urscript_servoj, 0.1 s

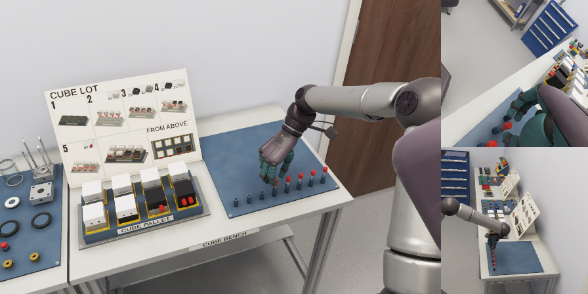R joints 27 44 28 80 15 76 -119, 531 19 881, 0 0 -100, -34 94 0, 24, tips 14 27 124, 24 66 125, 7 66 125, -10 41 66, -21 39 60. Torso joints 586. Base. Camera -90 369 1602, 72 -22 -65, -31 -95 -2
servoj([0.4665, 0.7621, 0.4875, 1.3952, 0.2650, 1.3296, -2.0729])
rq_move(192)
set_thumb([0.014, 0.027, 0.124])
set_index([0.024, 0.066, 0.125])
set_middle([0.007, 0.066, 0.125])
set_ring([-0.010, 0.041, 0.066])
set_little([-0.021, 0.039, 0.060])
set_torso([0.586])
set_base([0.000, 0.000, 0.0000])

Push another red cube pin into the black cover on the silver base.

servoj([0.4655, 0.7775, 0.4848, 1.4034, 0.2608, 1.3076, -2.0828])
set_thumb([0.015, 0.028, 0.124])
set_ring([-0.010, 0.041, 0.065])
